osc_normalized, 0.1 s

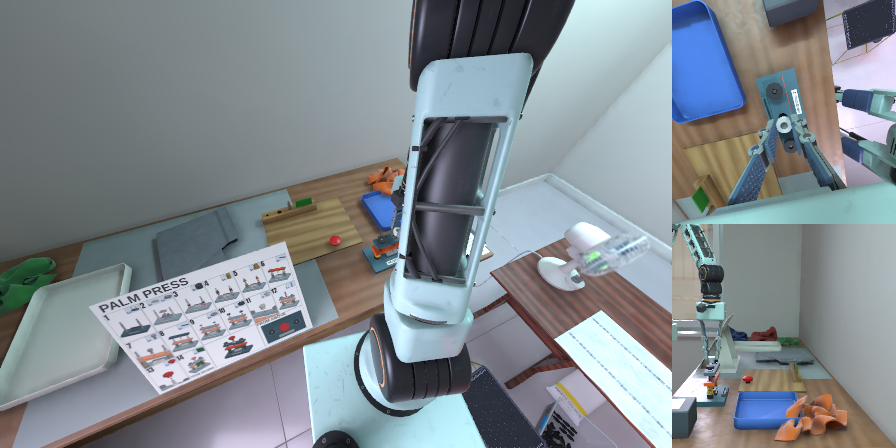R 386 -172 169, 0 0 -100, -98 -19 0, 23. Base. Camera -6 119 736, 62 -13 -78, -21 -98 0

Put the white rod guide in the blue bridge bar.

[0.004, 0.001, -0.018, 0.000, 0.000, 0.000, 1.00, 0.000, 0.000, 0.000]
